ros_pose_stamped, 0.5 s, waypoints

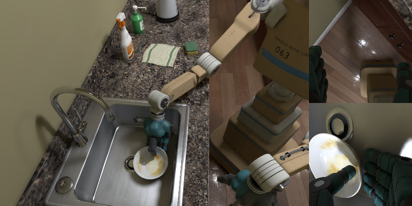R 761 -159 741, 34 26 -90, -71 -56 -43, 16, tips 0 -24 180, 43 18 183, 14 18 183, -14 18 183, -43 18 183. L 652 243 839, 0 0 -100, 0 -100 0, 156, tips 0 97 180, 43 -93 183, 14 -93 183, -14 -93 183, -43 -93 183. Camera 974 258 1650, -32 -56 -77, -81 58 -8
right_pose: {position: {x: 0.7609, y: -0.1590, z: 0.7409}, orientation: {x: -0.877, y: 0.428, z: -0.096, w: 0.196}}
right_gripper: {position: 0.0164}
right_thumb: {thumb_x: 0.0000, thumb_y: -0.0237, thumb_z: 0.1798}
right_index: {index_x: 0.0427, index_y: 0.0185, index_z: 0.1829}
right_middle: {middle_x: 0.0142, middle_y: 0.0185, middle_z: 0.1829}
right_ring: {ring_x: -0.0142, ring_y: 0.0185, ring_z: 0.1829}
right_little: {little_x: -0.0427, little_y: 0.0185, little_z: 0.1829}
left_pose: {position: {x: 0.6521, y: 0.2427, z: 0.8388}, orientation: {x: -1.000, y: 0.000, z: 0.001, w: 0.000}}
left_gripper: {position: 0.1564}
left_thumb: {thumb_x: 0.0000, thumb_y: 0.0966, thumb_z: 0.1802}
left_index: {index_x: 0.0427, index_y: -0.0934, index_z: 0.1834}
left_middle: {middle_x: 0.0142, middle_y: -0.0934, middle_z: 0.1834}
left_ring: {ring_x: -0.0142, ring_y: -0.0934, ring_z: 0.1834}
left_little: {little_x: -0.0427, little_y: -0.0934, little_z: 0.1834}

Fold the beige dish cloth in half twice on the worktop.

right_pose: {position: {x: 0.7610, y: -0.1588, z: 0.7411}, orientation: {x: -0.877, y: 0.428, z: -0.096, w: 0.196}}
right_gripper: {position: 0.0442}
right_thumb: {thumb_x: 0.0000, thumb_y: -0.0369, thumb_z: 0.1799}
right_index: {index_x: 0.0427, index_y: 0.0331, index_z: 0.1831}
right_middle: {middle_x: 0.0142, middle_y: 0.0331, middle_z: 0.1831}
right_ring: {ring_x: -0.0142, ring_y: 0.0331, ring_z: 0.1831}
right_little: {little_x: -0.0427, little_y: 0.0331, little_z: 0.1831}
left_pose: {position: {x: 0.6523, y: 0.2428, z: 0.8385}, orientation: {x: -1.000, y: 0.000, z: 0.000, w: 0.000}}
